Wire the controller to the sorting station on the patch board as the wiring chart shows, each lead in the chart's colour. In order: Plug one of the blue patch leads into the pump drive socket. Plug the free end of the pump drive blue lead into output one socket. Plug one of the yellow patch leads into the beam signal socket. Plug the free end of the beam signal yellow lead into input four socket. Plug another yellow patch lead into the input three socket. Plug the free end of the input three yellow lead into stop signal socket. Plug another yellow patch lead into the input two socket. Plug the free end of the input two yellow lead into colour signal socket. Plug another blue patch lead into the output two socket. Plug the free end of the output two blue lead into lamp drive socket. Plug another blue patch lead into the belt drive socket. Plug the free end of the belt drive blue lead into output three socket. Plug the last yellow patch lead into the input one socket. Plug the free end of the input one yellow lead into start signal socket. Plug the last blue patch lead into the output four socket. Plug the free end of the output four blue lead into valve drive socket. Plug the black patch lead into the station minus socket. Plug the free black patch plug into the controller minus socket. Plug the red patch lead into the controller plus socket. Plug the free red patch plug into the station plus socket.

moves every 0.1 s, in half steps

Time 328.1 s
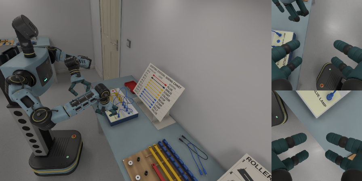C536 R470677413507599514599494490029t519477609i519522609m481523610r481478609e401639367 L424651430538576447419500442056t519536619i519464619m481464619r481537619e402642529

R533496454469484515500t500509495i500488493m500488493r500512493 L487492458501500501500e506482456
R519498474t500501500i500499500m500498500r500502500 L491496478e502490477
Rt500505499i500493497m500492497r500507497 L496496493500500500500
Rt500498502i500505504m500504504r500495504 L497498500
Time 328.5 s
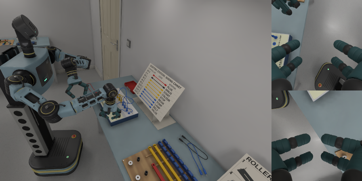C536 R474676406500600501600500497015t519483607i519515606m481515606r481485606e406636373 L422650425537577448419500442056t519536619i519464619m481464619r481537619e403639523

hold
R497500503497500500500
hold
hold
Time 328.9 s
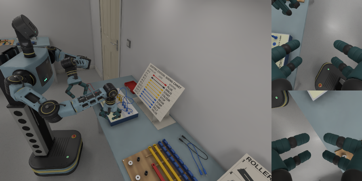C536 R474677406500600500600500497021t519481609i519519609m481518609r481481609e406636373 L422650425537577448419500442056t519536619i519464619m481464619r481537619e403639523

Rm500501500
hold
L499498504
R496498504
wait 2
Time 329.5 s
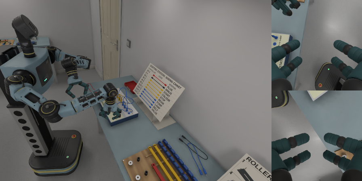C536 R474677407500600500600500497021t519481609i519519609m481519609r481481609e406636373 L423650425537577448419500442056t519536619i519464619m481464619r481537619e403639523

hold
hold
R499498501 B502498500
B507495501
